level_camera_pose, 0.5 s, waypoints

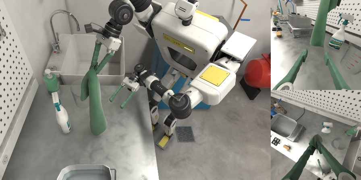R -126 530 590, -39 87 -31, -62 0 79, 2. L -37 855 682, -54 31 -78, -82 0 57, 63. Camera 969, 6 73 68, 100 -8 0
R468633397461587469438500579002 L491714421446531422418500557063

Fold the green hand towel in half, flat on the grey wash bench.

R468633397460587469438500579000
